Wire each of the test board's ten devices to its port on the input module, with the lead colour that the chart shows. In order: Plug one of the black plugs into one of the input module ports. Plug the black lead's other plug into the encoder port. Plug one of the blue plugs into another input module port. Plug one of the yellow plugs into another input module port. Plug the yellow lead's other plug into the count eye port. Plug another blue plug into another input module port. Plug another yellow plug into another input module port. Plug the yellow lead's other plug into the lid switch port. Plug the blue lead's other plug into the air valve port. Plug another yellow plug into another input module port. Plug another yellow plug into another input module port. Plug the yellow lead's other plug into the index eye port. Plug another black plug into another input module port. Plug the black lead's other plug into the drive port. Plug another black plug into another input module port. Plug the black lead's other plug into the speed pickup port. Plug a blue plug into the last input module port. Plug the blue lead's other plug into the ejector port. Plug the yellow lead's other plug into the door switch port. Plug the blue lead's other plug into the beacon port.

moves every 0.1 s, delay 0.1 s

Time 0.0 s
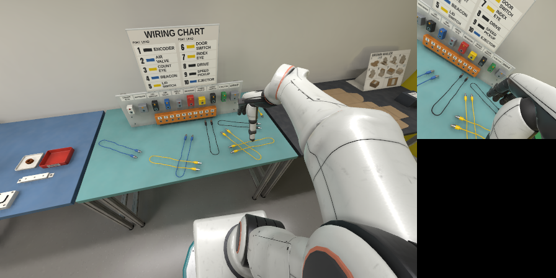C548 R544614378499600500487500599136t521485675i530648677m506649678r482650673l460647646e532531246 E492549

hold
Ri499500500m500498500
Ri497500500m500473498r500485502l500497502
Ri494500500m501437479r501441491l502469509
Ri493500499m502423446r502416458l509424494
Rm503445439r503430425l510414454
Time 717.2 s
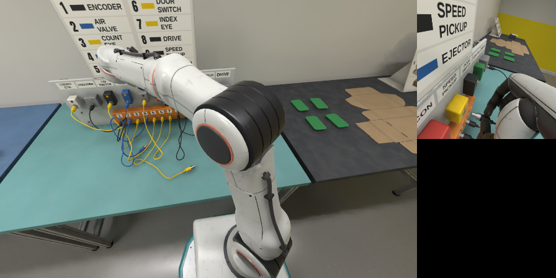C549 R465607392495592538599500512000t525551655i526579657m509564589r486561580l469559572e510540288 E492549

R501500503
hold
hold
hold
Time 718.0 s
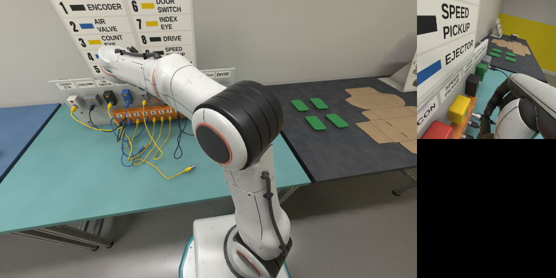C549 R465607393495592538599500512000t525551655i526579657m509564589r486561580l469559572e510540288 E492549

hold
hold
hold
hold
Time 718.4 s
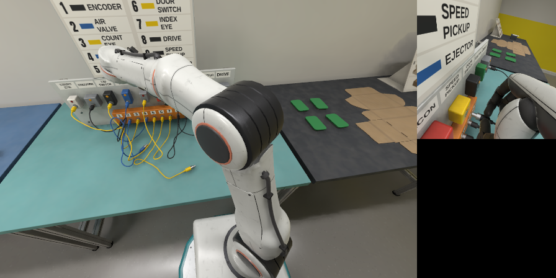C549 R465607393495592538599500512000t525551655i526579657m509564589r486561580l469559572e510540288 E492549

hold
hold
hold
hold
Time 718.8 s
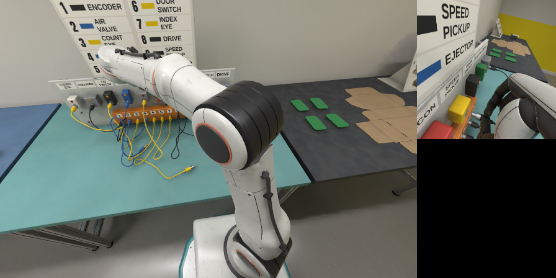C549 R465607393495592538599500512000t525551655i526579657m509564589r486561580l469559572e510540288 E492549

hold
hold
hold
hold
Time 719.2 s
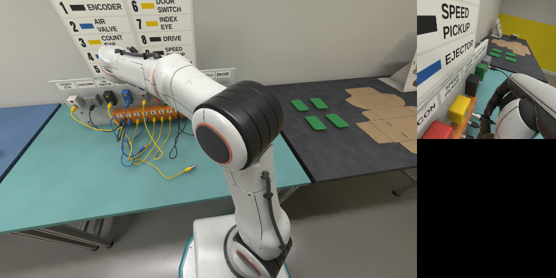C549 R465607393495592538599500512000t525551655i526579657m509564589r486561580l469559572e510540288 E492549

hold
R501499500
R501499502499499500500
R501499503499498500500
R500499504499498500500
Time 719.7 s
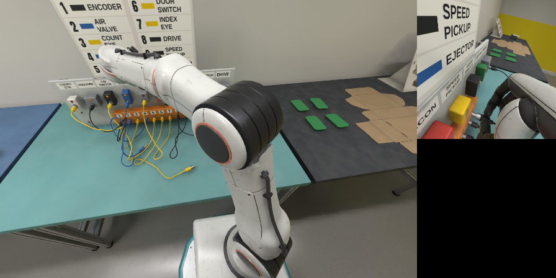C549 R465607393495593537599500513000t525551655i526579657m509564589r486561580l469559572e510540289 E492549

R500499503
R501500502
R501499501
R501499501
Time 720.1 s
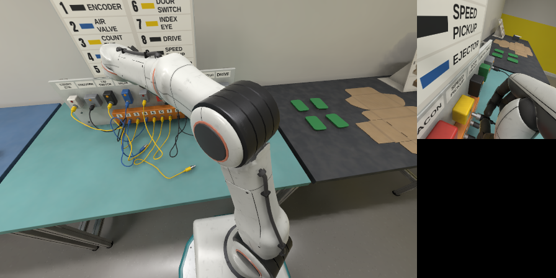C549 R465607395495593537599500515000t525551655i526579657m509564589r486561580l469559572e509541289 E492549

R501499501
R501499501
R501498501
hold
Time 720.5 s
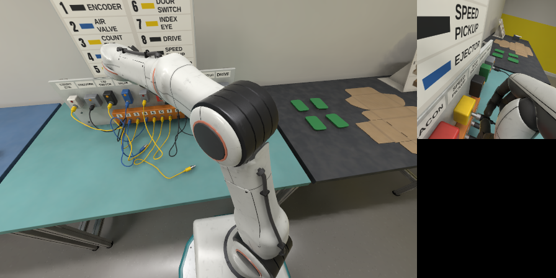C549 R464607396495593537599500515000t525551655i526579657m509564589r486561580l469559572e509541290 E492549

R501499500
R501499501
R502499501
hold
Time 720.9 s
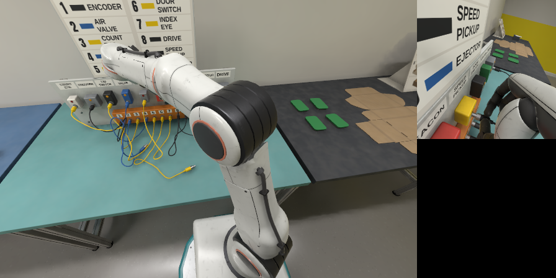C549 R464607396495593537599500515000t525551655i526579657m509564589r486561580l469559572e509541290 E492549

R501500500
R501500501
hold
R501499499t501505498i501494497
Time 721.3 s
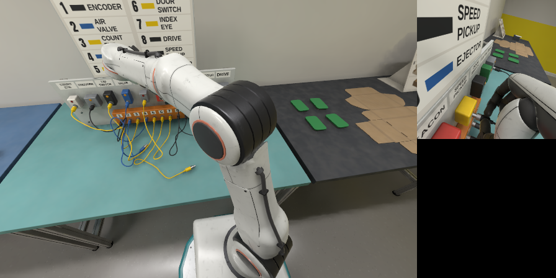C549 R465607396495593537599500515000t525551655i526579657m509564589r486561580l469559572e509541291 E492549

R501499499t501506498i501493497
hold
hold
hold
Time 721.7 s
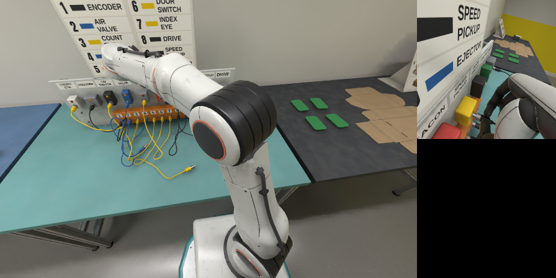C549 R464607396495593537599500515000t525551655i526578657m509564589r486561580l469559572e509541290 E492549

hold
Ri501494497
Rt500505498i501495497
R501500500
hold
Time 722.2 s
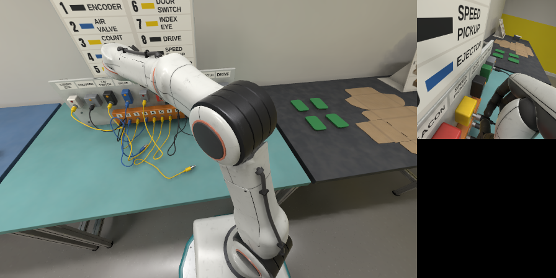C549 R464607396495593537599500515000t525551655i526578657m509564589r486561580l469559572e508541290 E492549

R501499501
R500499502
R500499502t501506498i501494496
R501499502t502507497i502492495
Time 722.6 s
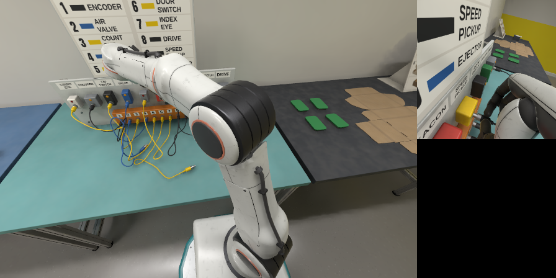C549 R464607397495593537599500515000t524551655i526579657m509564589r486561580l469559572e508541291 E492549

Rt502508497
Rt502509496i502491495
Rt502510496i501490494
hold
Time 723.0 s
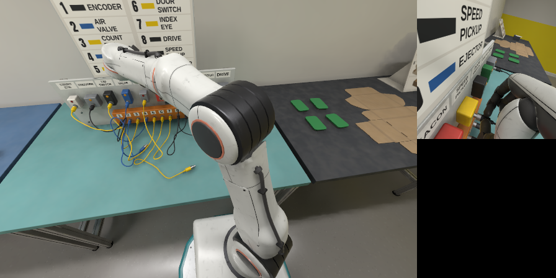C549 R464607397495593537599500515000t524551655i526579657m509564589r486561580l469559572e508541291 E492549

hold
Rt502509496i502491495
R501499500t501504499i501496498
Rt500499500i500501500
hold
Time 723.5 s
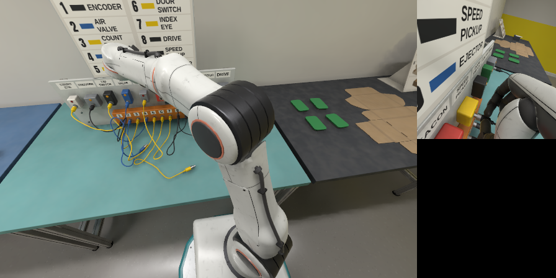C549 R464607397495593537599500515000t524551655i526579657m509564589r486561580l469559572e508541291 E492549

Rt500498500i500502500
Rt500497500i499502500
Rt500495500i499504500
Ri499506500m500498507r500497504l501498505
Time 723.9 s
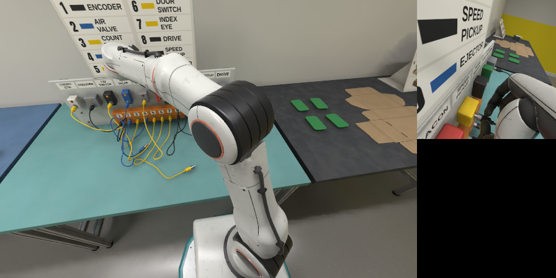C549 R464607397495593537599500515005t524547655i526582657m509564589r486561580l469559572e508541291 E492549

Rt500499500m500497510r500498504l500498504
Rm499498512r500497509l501497508
Rm499500509r500499506
Rm500500503l500500504
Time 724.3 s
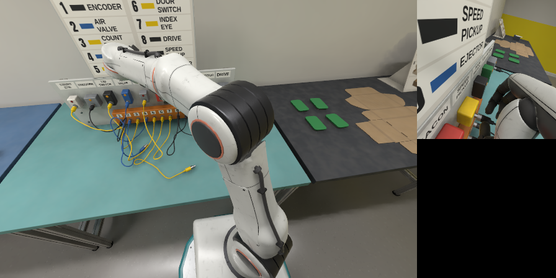C549 R464607397495593537599500515007t524546655i525587657m509561602r486558588l470555580e508541291 E492549

Rm500500503r500500503l500500503
R501500498m500501503r500500503
R501500498501501501500m500501503r500500503l501500502
R500501497501502501500r500500503l501500502
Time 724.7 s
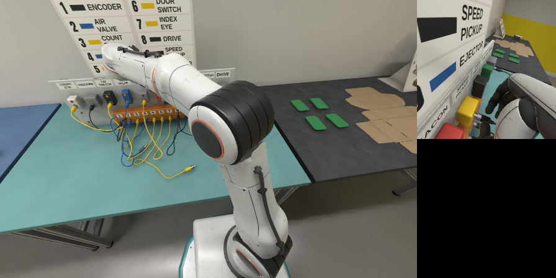C549 R464608397494593537599500514007t524546655i525587657m509562605r486558592l470556583e508541291 E492549

R500502497500502500500r500499502
R501502498500501500500
hold
hold
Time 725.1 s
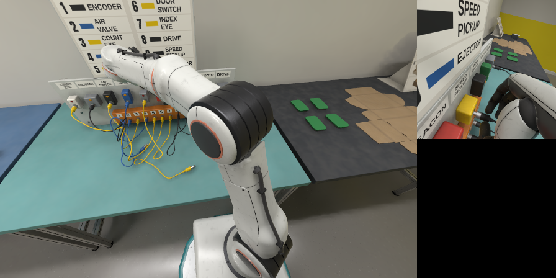C549 R464609396495592538599501512007t524546655i525587657m509562605r486557594l470555585e508541291 E492549

hold
R501499499t500501500i500498500
Rt501505500i501494500
hold
Rt500504500i501494500
Rt500499499i500498499
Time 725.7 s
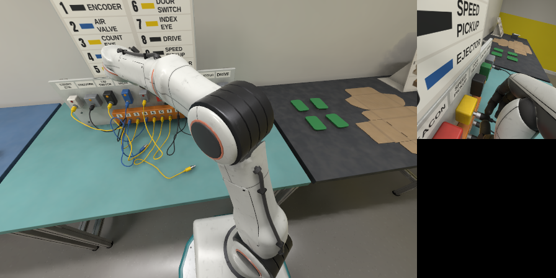C549 R464609396495593538599501512002t525550655i526583657m509562605r486557594l470555585e508541291 E492549

Rt501506496i501492495m500500498r500500498l500500498
Rt502513493i503487492m500499495r500500496l500500496
Rt502517492i503484491r500500496l501500496
Rm500500495r500500496l501501496
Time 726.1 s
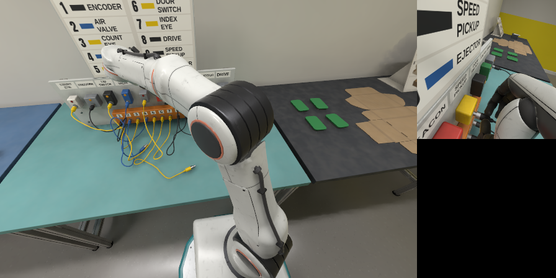C549 R464609396495593538599501512000t525551653i527580656m509561602r486557591l470556582e508541291 E492549

Rt502516493i503484492m500500495r500500496l501501496
Rr500500496
Rm500500496r500501496l500501497
Rt501514493m500500496r500501496l500501497
